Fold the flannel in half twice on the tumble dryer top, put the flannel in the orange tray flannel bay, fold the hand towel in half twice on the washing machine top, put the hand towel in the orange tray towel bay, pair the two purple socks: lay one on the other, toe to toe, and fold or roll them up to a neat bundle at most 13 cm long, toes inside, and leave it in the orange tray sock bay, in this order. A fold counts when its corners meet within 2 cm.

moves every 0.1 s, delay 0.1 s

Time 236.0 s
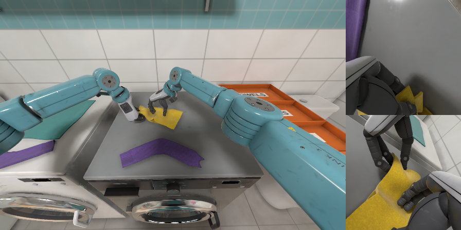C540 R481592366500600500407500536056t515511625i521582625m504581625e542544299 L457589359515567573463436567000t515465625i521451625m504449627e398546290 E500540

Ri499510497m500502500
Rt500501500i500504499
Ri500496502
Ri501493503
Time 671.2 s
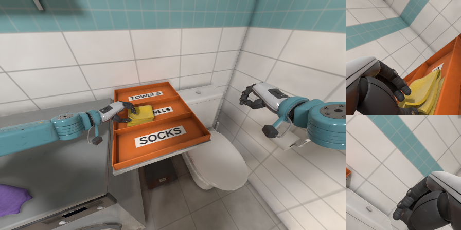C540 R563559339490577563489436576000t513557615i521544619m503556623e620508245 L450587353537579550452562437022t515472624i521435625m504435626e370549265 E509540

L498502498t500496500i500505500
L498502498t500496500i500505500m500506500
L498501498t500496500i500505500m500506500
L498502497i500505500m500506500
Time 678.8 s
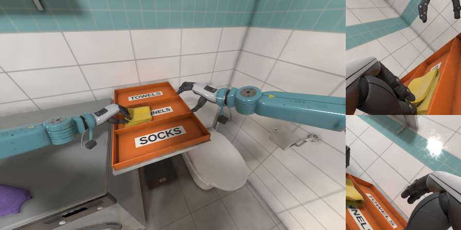C540 R510569356448576539440435546083t515498625i522596626m504596625e600537279 L447588349537579549453561437000t515464625i522450626m505449627e368548261 E509540

R470511509500491500500
R472511508500491499500e474518515
R475509506500493499500 Le500497501
R482507505500495500500
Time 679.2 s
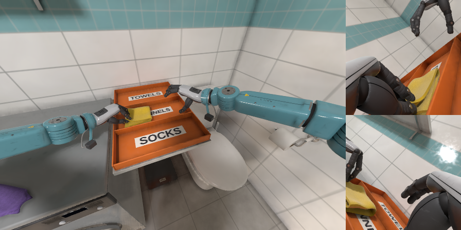C540 R498574359444577532433436538083t515498625i522596626m504596625e588544286 L447588349537579549453561437000t515464625i522450626m505449627e368547261 E509540

R488504503500497500500
R494504501500498500500
hold
hold
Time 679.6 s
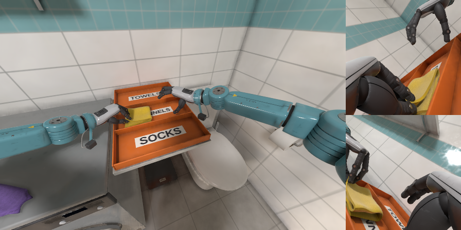C540 R493576360443577529432436535083t515498625i522596626m504596625e585546287 L447588349537579549453561437000t515464625i522450626m505449627e368547261 E509540

hold
R497501501t500504500i500495500m500494500
R493503503499499499500t500510500i500490500m500489500
R489505503499498498500t500510500i500489500m500488500
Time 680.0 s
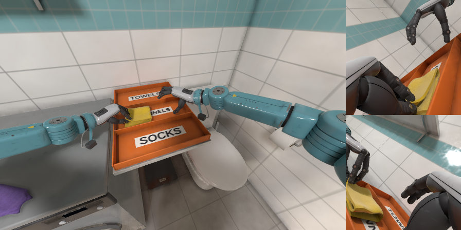C540 R492576361443577529432436535078t515500625i522593626m504593625e583546288 L447588349537579549453562437000t515464625i522450626m505449627e368547261 E509540

R487506503499498498500t500510500i500489500m500488500
R486507504499497498500t500509500i500489500m500489500
R486507504499497498500t500509500i500494500m500495500
R485507504499497497500t500508500i500495500m500496500
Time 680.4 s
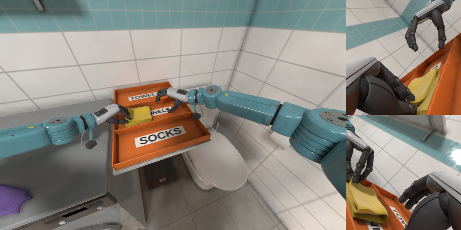C540 R487579362444579525428438533051t515512625i521579626m504578625e575547290 L447588349537579549453562437000t515464625i522450626m505449627e368547261 E509540

R485507504500497497500t500501500i500497500
R485506505500498498500t501511498i499489498m500493499
R486506504499498498500t500502500i500499500m500499500
R489505503499498498500t500510498i500495499m500497499
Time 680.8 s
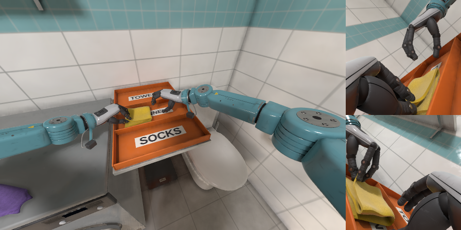C540 R481582364446581522425441531037t515520624i521571625m504573625e566548292 L447588349537579549453561437000t515464625i522450626m505449627e368547261 E509540

R492504502t500497501i500504501m500502501
R496503501t500497500m500502500
R499501500500500500500
Rm500501500
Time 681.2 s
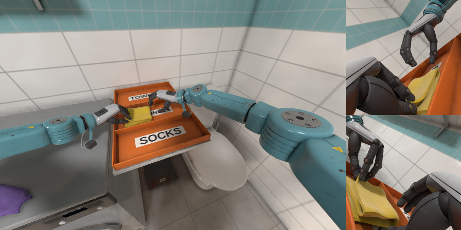C540 R478584365447582521424443530039t515520624i521574626m504575625e562548292 L447588349537579549453562437000t515464625i522450626m505449627e368547261 E509540

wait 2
R499500500
R498501499
R498502498
R498502498
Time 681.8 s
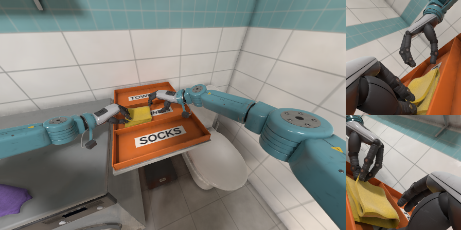C540 R477584364447582521424443530041t515519624i521575626m504575625e562549292 L447588349537579549453562437000t515464625i522450626m505449627e368547261 E509540

R498502498
R497502497
R496502496
R496502497
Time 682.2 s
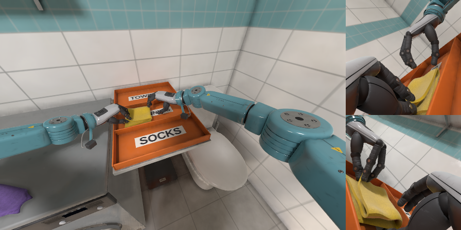C540 R476585363447582521424443530041t515519624i521575626m504575625e563549292 L447588349537579549453562437000t515464625i522450626m505449627e368547261 E509540

R497503497500499500500
R497503497
R496501497
R496501497
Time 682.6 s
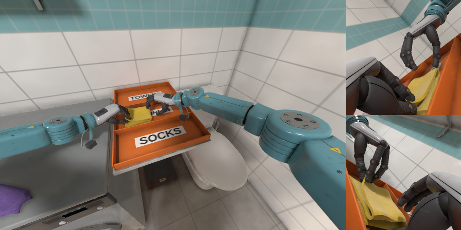C540 R475586362446582520424443529041t515519624i521575626m504575625e562549292 L447588349537579549453562437000t515464625i522450626m505449627e368547261 E509540

R495501497
R495501497
R495501497
R496501497
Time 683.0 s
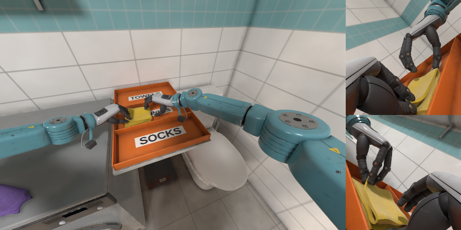C540 R473586360446582520424443529041t515519624i521575626m504575625e562549292 L447588349537579549453562437000t515464625i522450626m505449627e368547261 E509540

R496501497
R495501497
R495501497
R496501496
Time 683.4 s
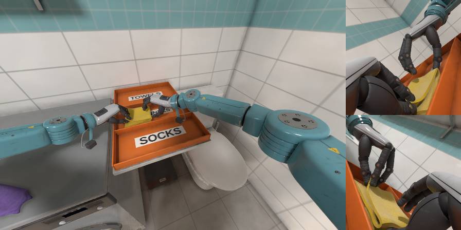C540 R471587359446582520424443529041t515519624i521575626m504575625e562549292 L447588349537579549453562437000t515464625i522450626m505449627e368547261 E509540

R497501496
R497501497
R497501497
R497501496
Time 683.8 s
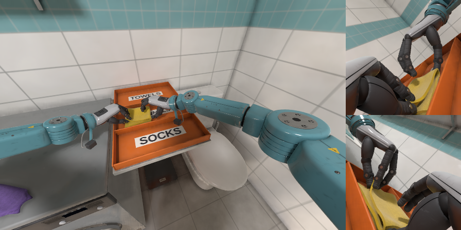C540 R469587358446582520424443529041t515519624i521575626m504575625e562549292 L447588349537579549453562437000t515464625i522450626m505449627e368547261 E509540

R498500497
R498500499
hold
hold
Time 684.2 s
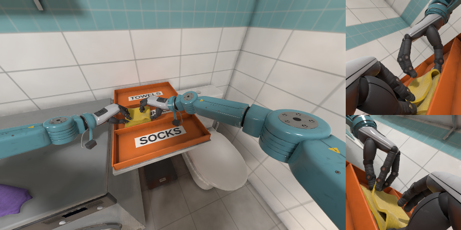C540 R469587357446582521424443529041t515519624i521575626m504575625e562549292 L447588349537579549453562437000t515464625i522450626m505449627e368547261 E509540

R500500499
hold
R500500500
hold
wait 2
